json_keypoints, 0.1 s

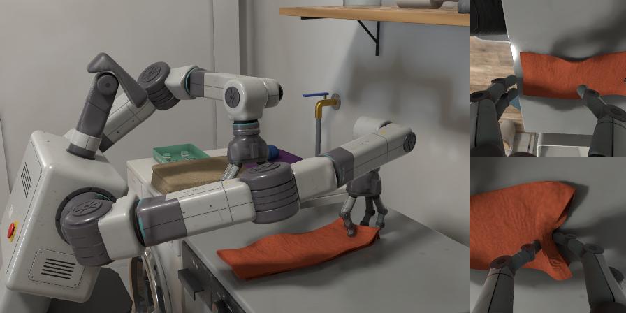R 761 -234 23, -15 -2 -99, 98 10 -16, 33, tips 0 -17 146, 12 16 147, -12 50 145. L 500 -199 126, -1 -14 -99, 100 0 -1, 94, tips 0 56 146, 12 -55 147, -12 -55 147. Camera -7 -1327 578, 37 89 -27, 92 -39 -2
{"right": {"points": [779.9, -231.7, 141.1, 735.4, -236.6, 26.6, 787.3, -231.6, 18.4], "thumb": [0.0, -17.2, 145.7], "index": [11.5, 15.6, 146.9], "middle": [-11.5, 49.9, 144.9]}, "left": {"points": [500.4, -182.4, 245.2, 557.0, -199.2, 126.1, 442.6, -199.5, 126.7], "thumb": [0.0, 56.3, 145.5], "index": [11.5, -55.2, 146.7], "middle": [-11.5, -55.2, 146.7]}}

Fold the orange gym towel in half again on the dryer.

{"right": {"points": [778.2, -232.6, 131.8, 738.4, -236.8, 17.2, 773.7, -233.4, 10.5], "thumb": [0.0, -11.2, 145.7], "index": [11.5, 9.6, 146.9], "middle": [-11.5, 46.9, 146.9]}, "left": {"points": [501.1, -182.6, 244.9, 557.8, -199.4, 125.8, 443.0, -199.8, 126.5], "thumb": [0.0, 56.3, 145.3], "index": [11.5, -55.0, 146.5], "middle": [-11.5, -54.9, 146.4]}}
